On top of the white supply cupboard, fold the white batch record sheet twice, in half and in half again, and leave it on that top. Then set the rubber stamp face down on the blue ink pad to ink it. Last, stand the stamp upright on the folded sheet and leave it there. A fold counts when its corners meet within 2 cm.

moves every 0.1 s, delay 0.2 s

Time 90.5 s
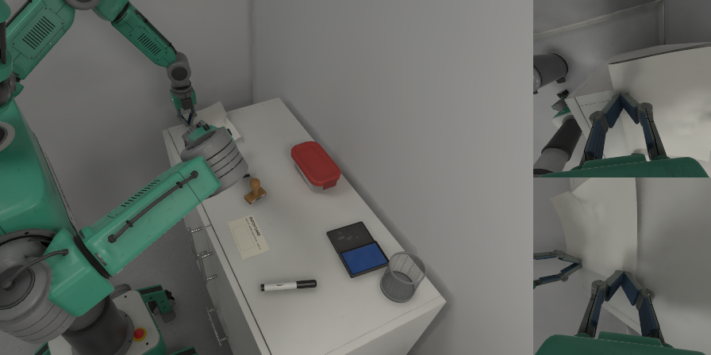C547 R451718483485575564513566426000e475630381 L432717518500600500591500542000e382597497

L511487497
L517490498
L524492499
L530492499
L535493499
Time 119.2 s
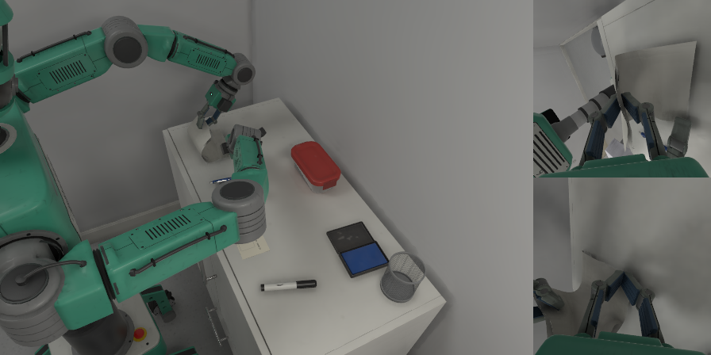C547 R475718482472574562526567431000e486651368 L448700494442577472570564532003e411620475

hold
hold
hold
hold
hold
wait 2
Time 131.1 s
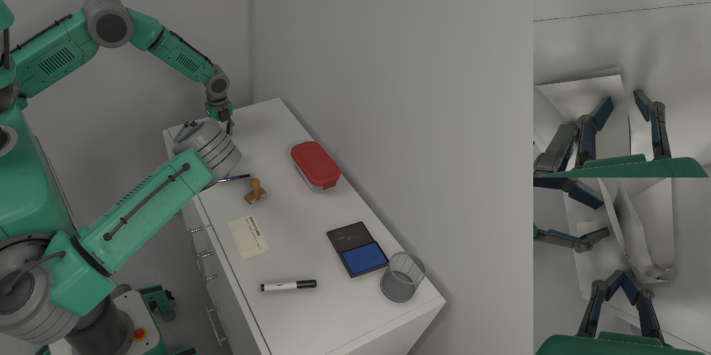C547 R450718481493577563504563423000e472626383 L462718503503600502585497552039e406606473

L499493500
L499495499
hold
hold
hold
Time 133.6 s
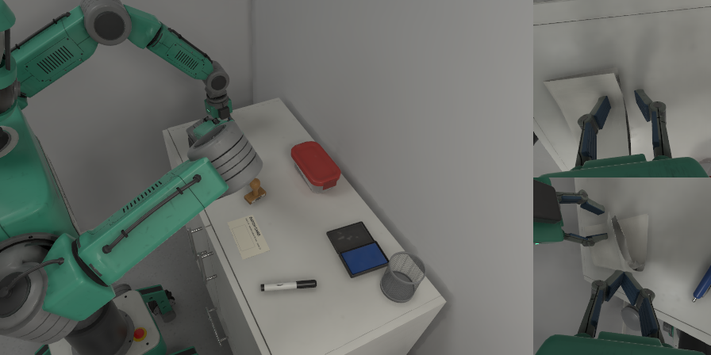C547 R457706471484578560516563424000e481617369 L462716504503600502585497552041e405604473

R495515507501496500500
R497517501e501522504
R499516499
R500513499
R499512499
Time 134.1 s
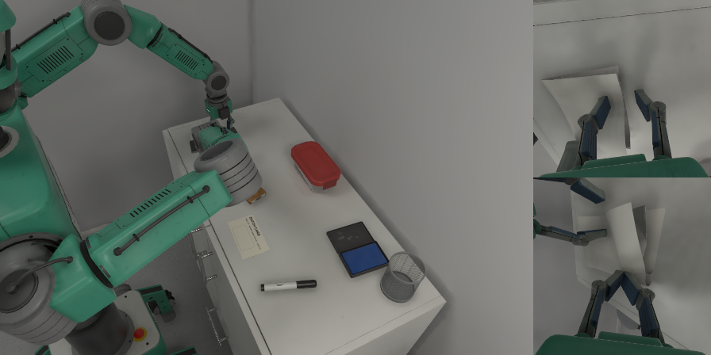C547 R455715476479578559522563425000e482630373 L462716504503600502585497552041e405604473

R499510499
R499508499
R499505499
R499495498
R500486496
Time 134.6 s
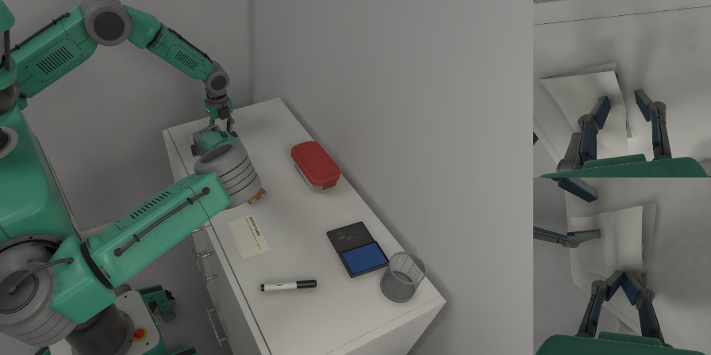C547 R456718476479577560522563426000e481632374 L462716504503600502585497552041e405604472

R505486489
R509493482e511498485
R507505486
R502512493
R499511497
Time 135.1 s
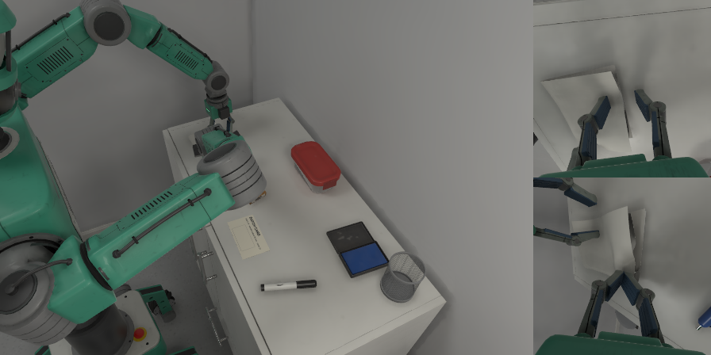C547 R459715472479578559522563425000e484628370 L462716504503600502585497552041e405604472

R499508498
R499505498
hold
hold
hold
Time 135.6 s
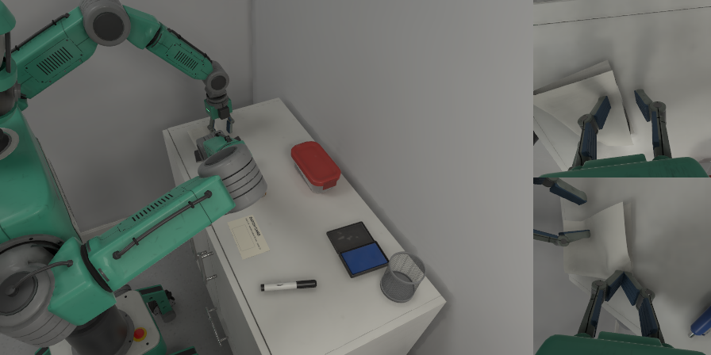C547 R459718471479577560522564426000e484630370 L462716504503600502585497552041e405604472

L500497500500500500497
L499488500500500500507
L499479499500500500504
L498478499
L496480500500500500490
L491484500500500501500
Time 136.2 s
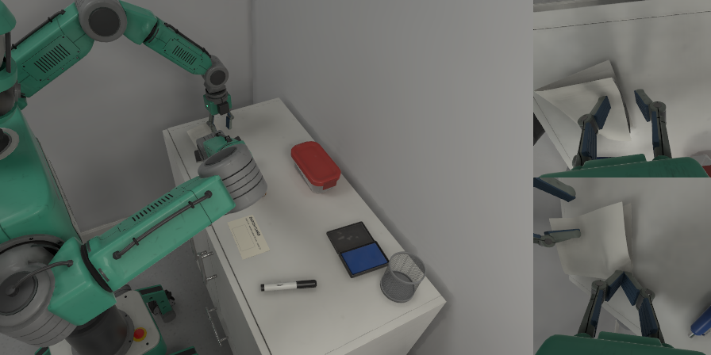C547 R459718471479577560522564426000e484630370 L462710504503600502585496552041e403601472

L485486499
L478488497499501502500
L473489495498501502471
L472491494
L474494494499500501500
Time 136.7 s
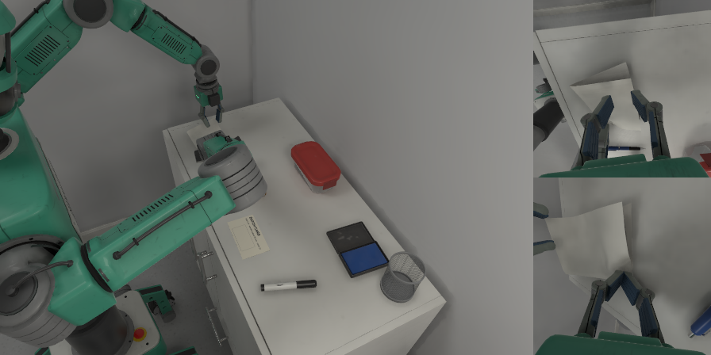C547 R459718471479577560522564426000e484630370 L454703503501600501586498551023e398593471

L478498494
L482500495500500501500
L484503495
L486505495
L492503497
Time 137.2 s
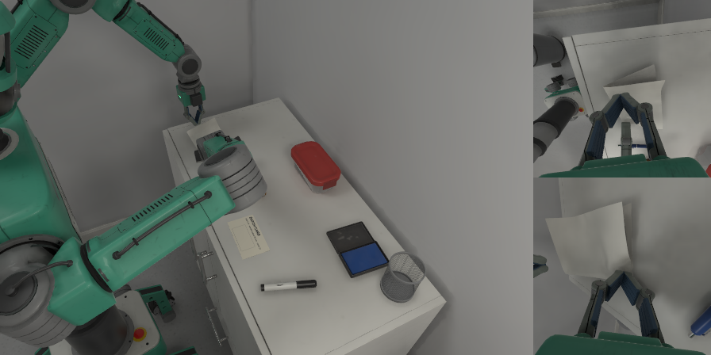C547 R459718471479577560522564426000e484630370 L442701500500600500586500551000e391585471

L497500499
hold
hold
L500507497500498500500
L499515496500496500500
L498517497e512511501
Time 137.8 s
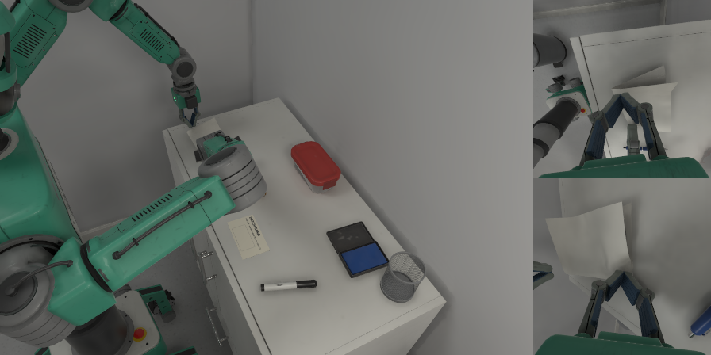C547 R459718471479577560522564426000e484630370 L439703499500600500586500551000e390584471

Re502509500 L498515499
L498514501
L498513503
L498512503
L498512502
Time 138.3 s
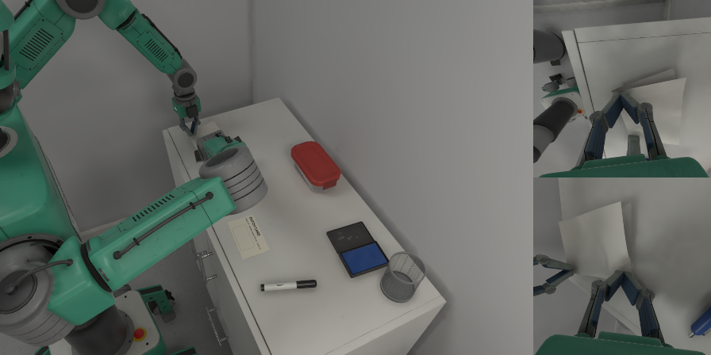C547 R459718471479577560522564426000e485631370 L438712498500600500584500554000e395589472

L498511501
L499508501
L499504500
hold
hold
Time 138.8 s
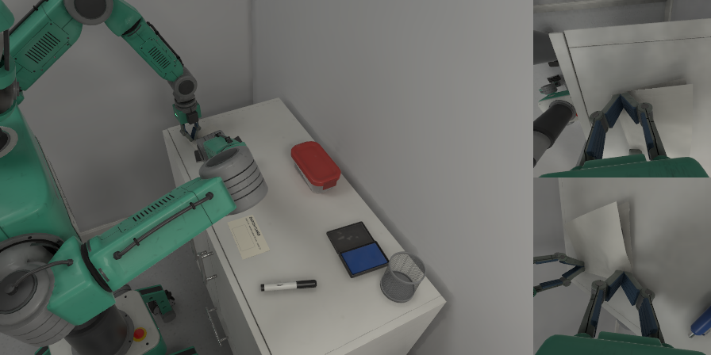C547 R459718471479577560522564426000e485631370 L437718500500600500584500554000e397593475

L499496499500498500500
L500490497500496500500
L503491491
L507496485
L506503488
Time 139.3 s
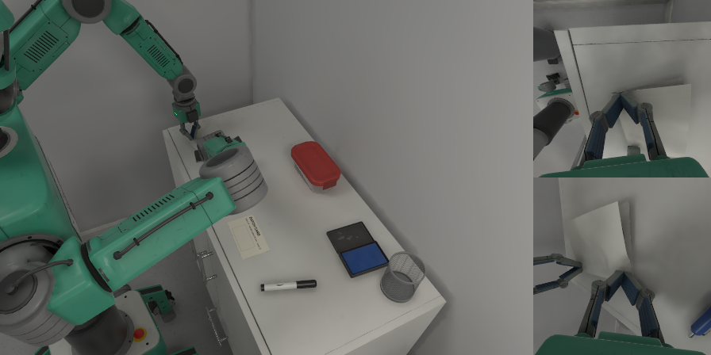C547 R459718471479577560522564426000e485631370 L437716499500600500582500557000e396592474

L503508495
L500509499
L500508500
hold
R499505499
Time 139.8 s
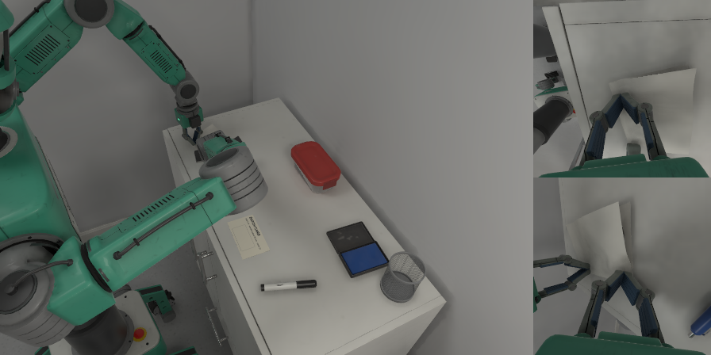C547 R459718471479577560522564426000e485631370 L439718495500600500582500557000e399593471

L500498499
L501491498
L505490492
L509494486
L507501489
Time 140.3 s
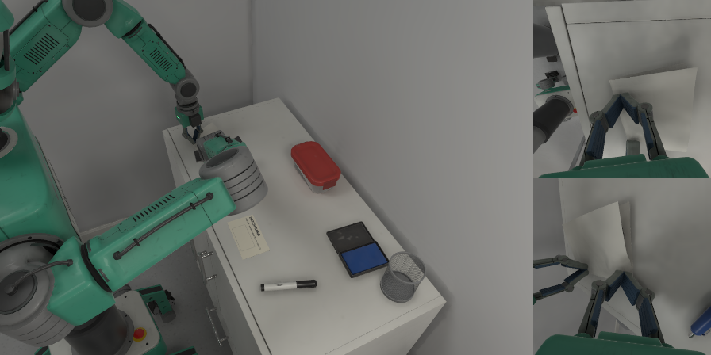C547 R459718471479577560522564426000e485631370 L440716494500600500582500557000e398592471

L503508496
L500510500
L499508500
L498505500
L499504500
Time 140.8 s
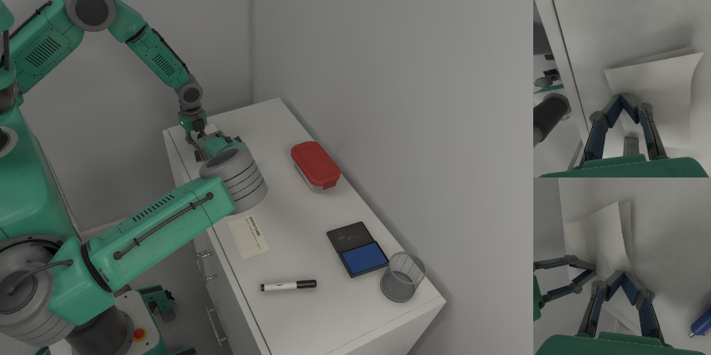C547 R459718471479577560522564426000e485631370 L442718491500600500582500557000e400593468

L499497499
L500490497
L505490491
L509494486
L507503489e508507489
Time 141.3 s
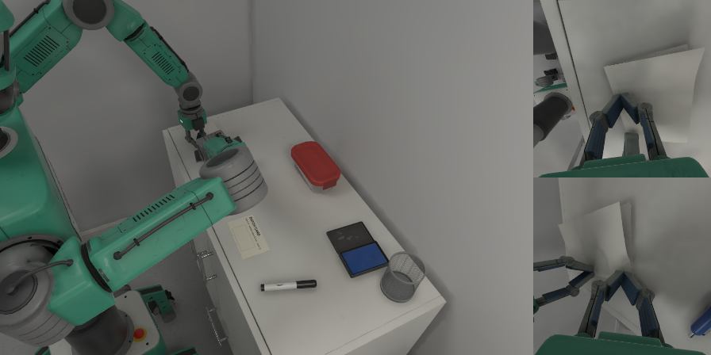C547 R459718471479577560522564426000e485631370 L443716490500600500582500557000e400592468

L502509495
L500510499
L500507501500500500500
L499506500
hold
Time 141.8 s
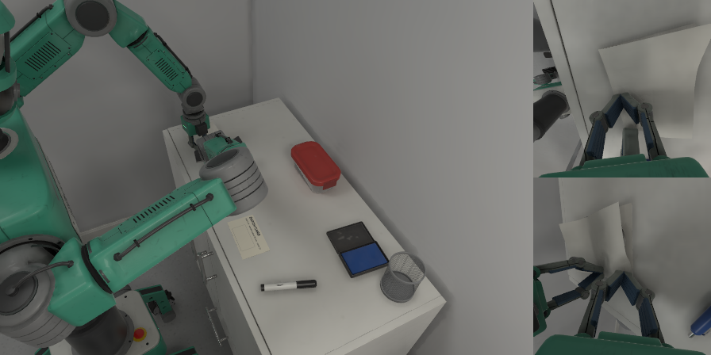C547 R459718471479577560522564426000e485631370 L445718486500600500582500557000e402594464

hold
R500498496
R501490493
R503483492
R504479490 L499504500
R508477487498499500500 L500498500
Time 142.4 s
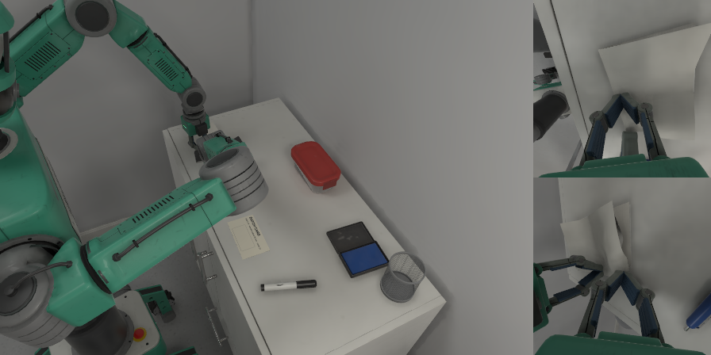C547 R459717470479578560522563425000e485629369 L445718486500600500582500557000e402594464

R511477484497499499500 L501491498
R518475479497499499500 L506489491
R524473474497498499500e518498467 L509493484
R530471470497498499500 L507502487
R532473470 L503509494
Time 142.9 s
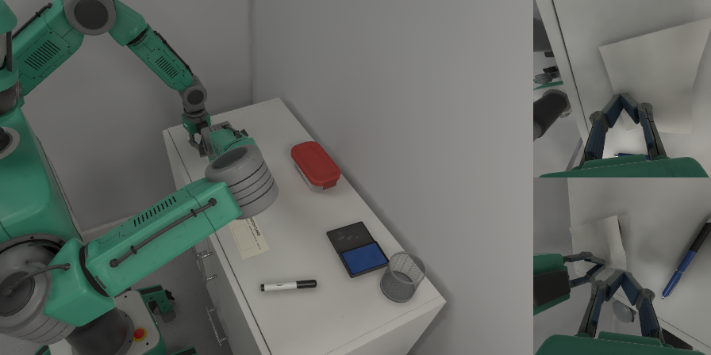C547 R465705462479580557523560424000e490621359 L447716485500600500582500557000e402592462

R520483482498499500500 L500510498
R505493494e504507493 L499507500
L498507501
L498505500
L498498500
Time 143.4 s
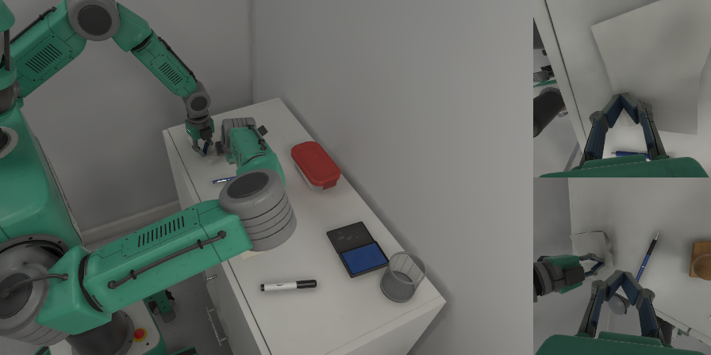C547 R478694451479582553526557422000e496620344 L449718481500600501582500557000e405594461

L499491499
R499499500 L504489493
L507493487
L506502490
L503509497
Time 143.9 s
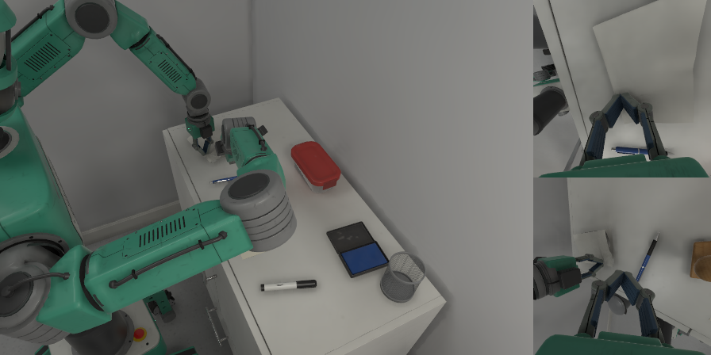C547 R478695451479582553525557422000e496620344 L450716480500600500582500557000e404593459

L500510500
L498507500
hold
L498504500
L498497499
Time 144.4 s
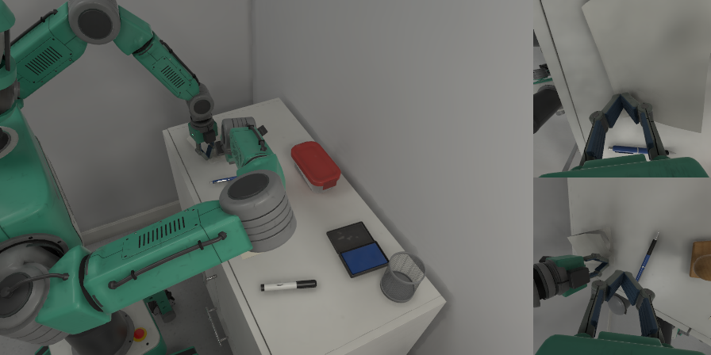C547 R478694451479582553526557422000e496620344 L452718478500600500582500557000e406595458

L499490497
L504489491
L508494486
L506502489e505508499
L502509496
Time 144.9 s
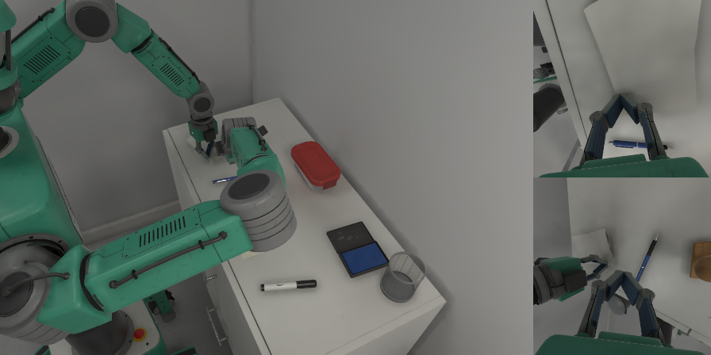C547 R478695451479582553525557422000e496620344 L453716476500600500582500557000e405593456

L499510500
L499507500
hold
L498504500
L498497501
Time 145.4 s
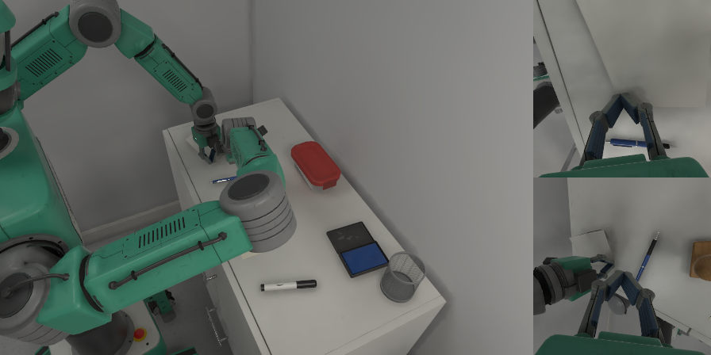C547 R478694451479582553526557422000e496620344 L455718473500600501582500557000e407596456

L498488501
L497481501
L496478501
L497477503
L498477506
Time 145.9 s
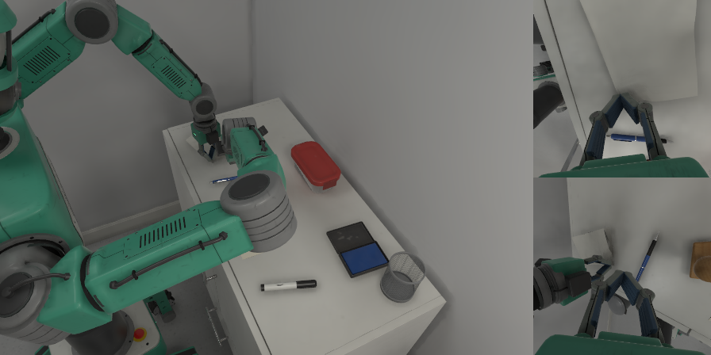C547 R478695451479582553525557422000e496620344 L455714474500600500582500557000e405593456

L498476508
L497476509
L497484506
hold
hold
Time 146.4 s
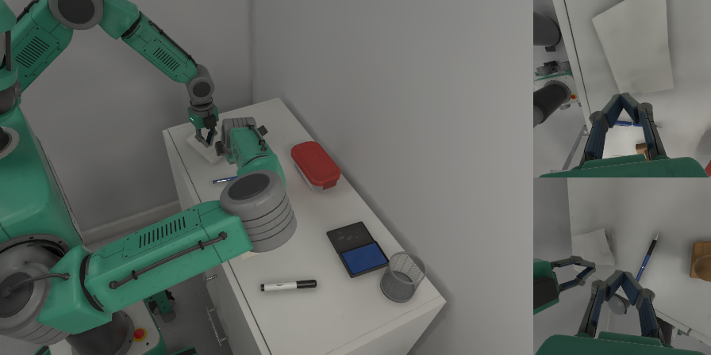C547 R478695451479582553525557422000e496620344 L454702477500600500582500557000e399585456

hold
hold
hold
R498498500
R498499501 L498499500
hold
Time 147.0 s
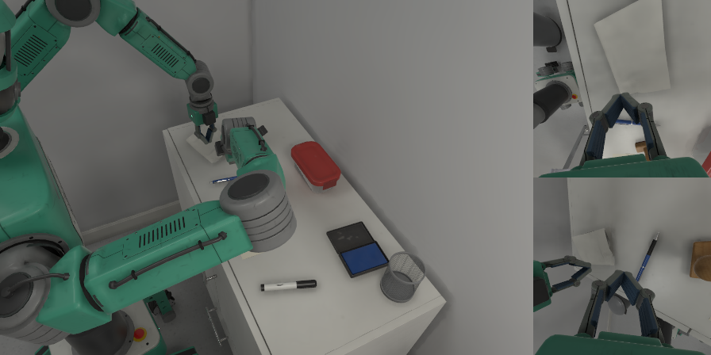C547 R478695451479582553525557422000e496620344 L454701478500600500582500557000e398585457

hold
hold
L506507498500498500500
L512517497500495500500
L513522497500494500500
L510522497500495500500
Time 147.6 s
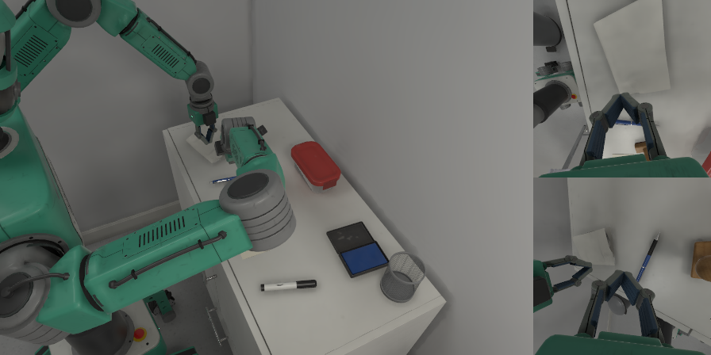C547 R477695451479582553526557422000e496620345 L454702477500600500582500558000e399586457

L505523497500497499500
L501523497
L499519498e507517508
L499512500
L499506500
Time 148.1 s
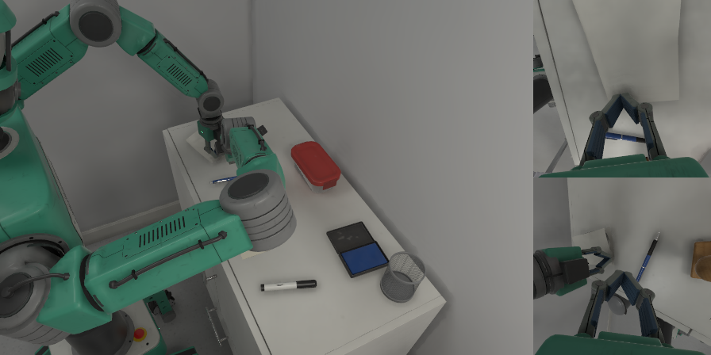C547 R477695451479582553526557422000e496620345 L459716476500600500577500564000e407597457

L499502500
L500492501
L502482502
L508482507500500500500
L512492511
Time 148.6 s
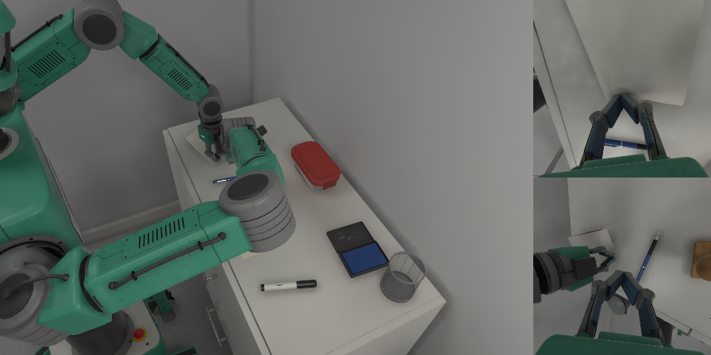C547 R478695451479582553525557422000e496620345 L460717476500600500577500564000e407598458

L509507509
L504517504
L500515500
L498508499
hold
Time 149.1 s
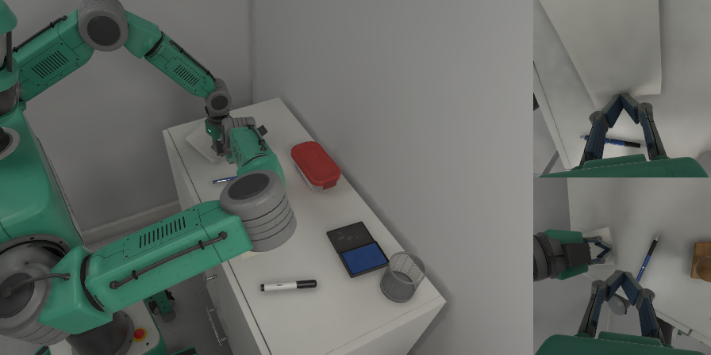C547 R478695452479582553525557422000e496620345 L464717480499600500577501564000e408601460

L498502500
L498492500
L499483501
L506484507
L512493511
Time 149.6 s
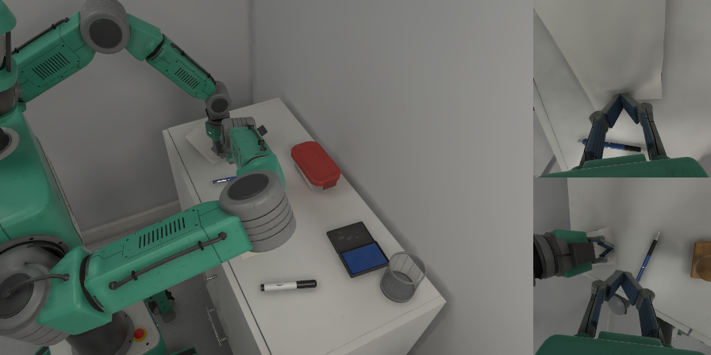C547 R478695451479582553525557422000e496621345 L464717480499600500577500564000e408601460

L509507509
L502516504
L498514501
L498507500
L498505499
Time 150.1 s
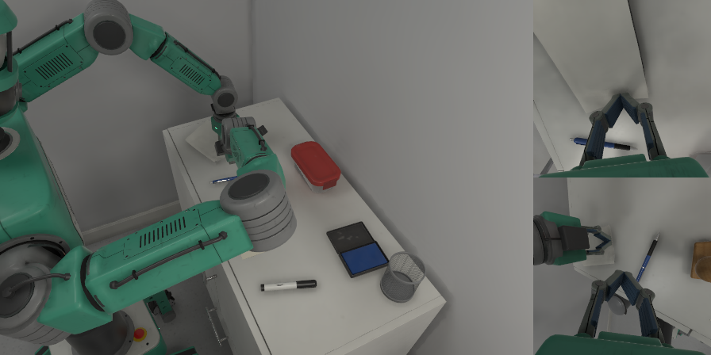C547 R478695452479582553525557422000e496620345 L468717483499600500577501564000e409605463

L498503500
L499493500
L500482501
L506482506
L510492509
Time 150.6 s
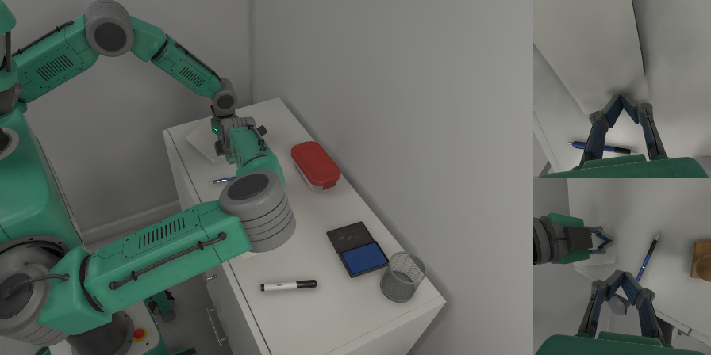C547 R478695451479582553525557422000e496621345 L468717483499600500577501564000e409605463

L509508508
L504518504
L500515501
L499506500
L498504500
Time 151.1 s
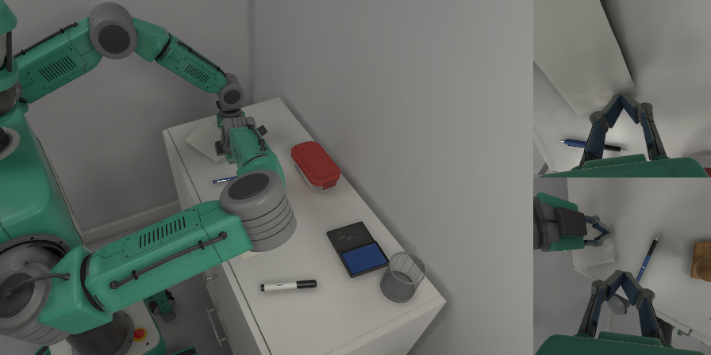C547 R478695452479582553525557422000e496620345 L472718487499600500577501564000e410609465

L498503500
L498494500
L497484500
L496477501
L494475502
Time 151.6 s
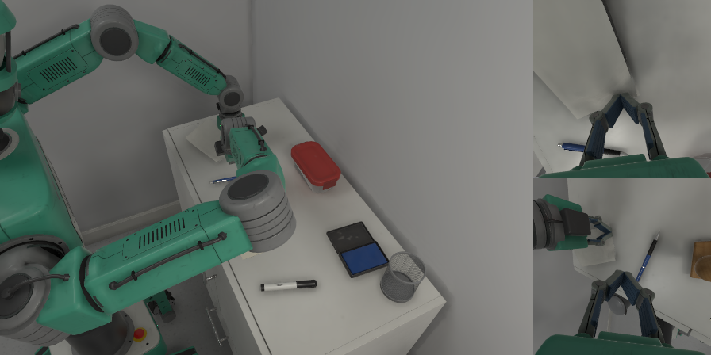C547 R478695451479582553525557422000e496620345 L472718487499600500577500564000e410609465

L492476504
L490478507
L487479509
L484481510
L489488507
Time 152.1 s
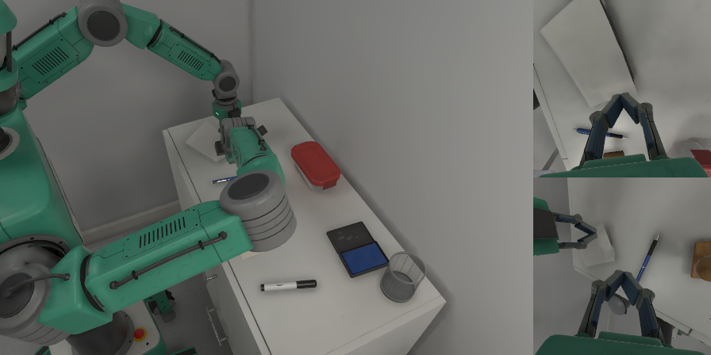C547 R477695451479582553525557422000e496620345 L469706489500600500577500564000e405599465

L495495502
hold
hold
L492504492500496500500
L486509484500493500500
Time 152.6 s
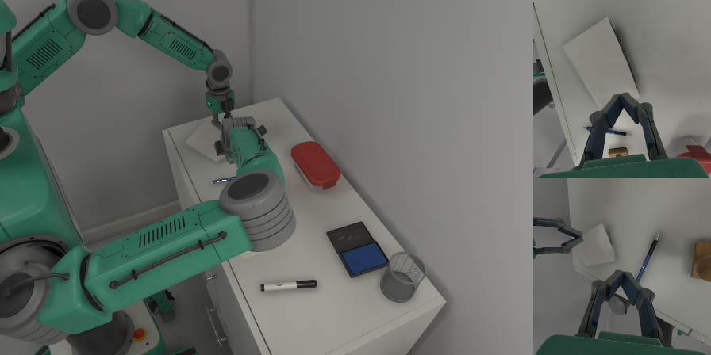C547 R478695452479582553525557422000e496620345 L465701492500600500577500564000e402595466

L485512482500493500500
L487514484500493500500
L490517488500492500500
L492518492500493500500
L494521495500496500500
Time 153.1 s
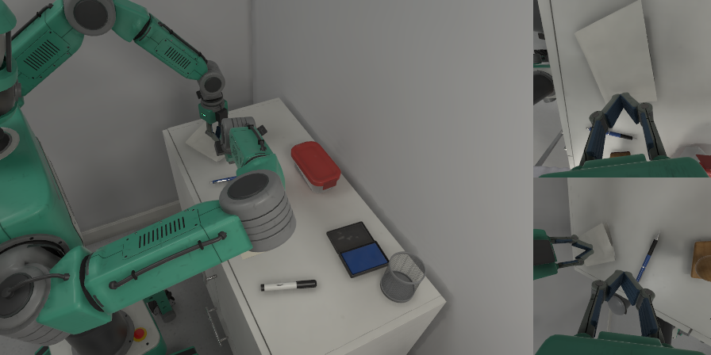C547 R477695451479582553526557422000e496620345 L459707485500600500570500572000e402593462

L497523497
L498518498
L499511499
L499505499
L499503499
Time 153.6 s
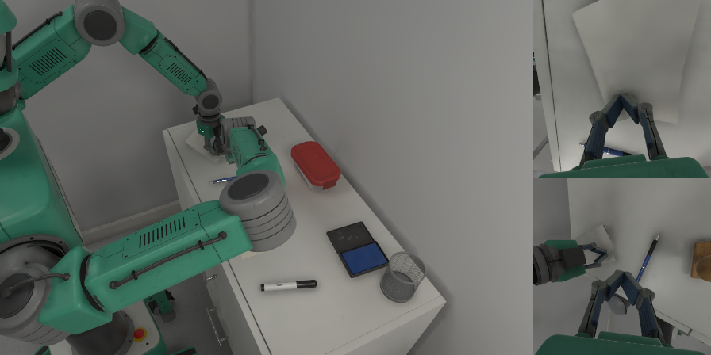C547 R478695451479582553525557422000e496620345 L457718482500600500565500576000e406599462

L499492499
L497481501
L489481507
L482491512
L487507510
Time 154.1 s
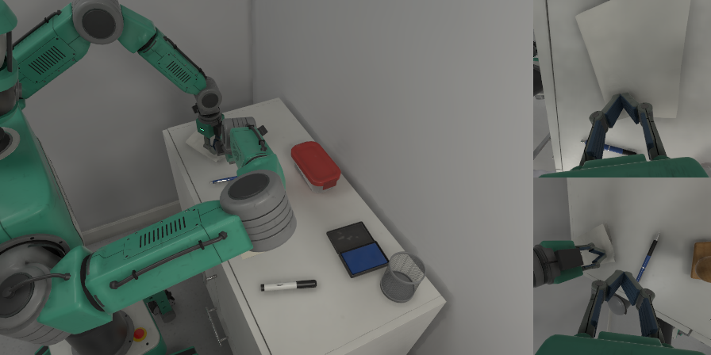C547 R478695452479582553525557422000e496621345 L457715482500600500565500576000e405596462

L495518504e509515504
L499517501
L500508500
hold
L499502500
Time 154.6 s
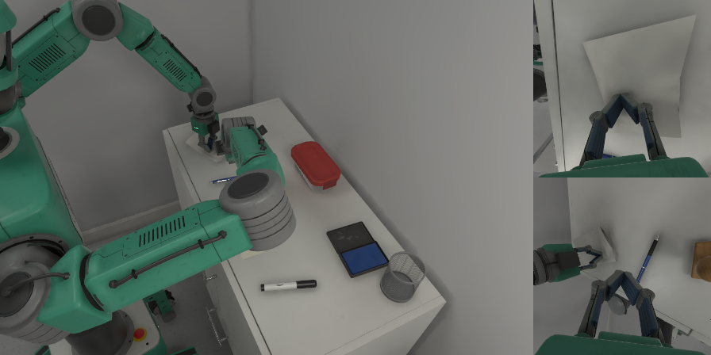C547 R478695452479582553525557422000e496620345 L452718486500600500565500576000e404597464

L498492500
L496481502
L489481507
L483492511
L487509509
